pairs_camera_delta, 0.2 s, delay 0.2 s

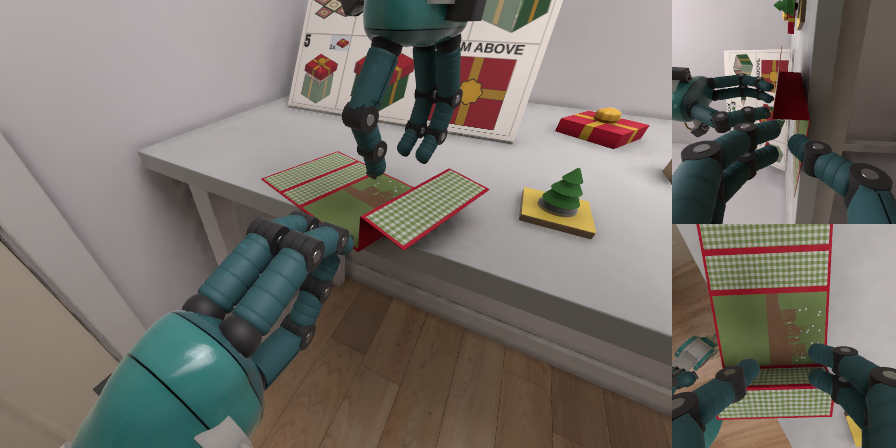R 58 -69 267, 0 79 61, 75 -41 52, 40, tips 0 -29 146, 12 28 147, -12 28 146. L -9 23 206, 50 -53 68, 0 79 61, 6, tips 0 12 145, 12 -11 146, -12 -12 146. Base. Head 8 38. Camera 172, 0 -79 -62

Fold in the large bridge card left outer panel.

R: position x=-4 y=+15 z=+19 rotation rx=+0.1 ry=+0.1 rz=+0.1 grip=+1 thumb thumb_x=+0 thumb_y=+0 thumb_z=+0 index index_x=+0 index_y=+0 index_z=+1 middle middle_x=+0 middle_y=+0 middle_z=+0 | L: grip=-1 thumb thumb_x=+0 thumb_y=+0 thumb_z=+0 index index_x=+0 index_y=+0 index_z=+0 middle middle_x=+0 middle_y=+0 middle_z=+0 | base forward=+0 left=+0 turn_left=+0.0 | head pan=-0.1 tilt=-0.1
